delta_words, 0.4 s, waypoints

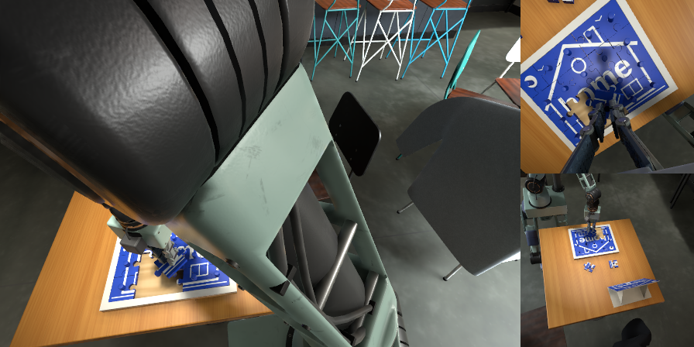R -215 574 242, 1 100 0, 97 -1 -23, 11. Base. Camera 662, 0 76 65, 100 0 0

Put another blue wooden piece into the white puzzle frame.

R left 47 near 35 cw 34 close 11 B500500500
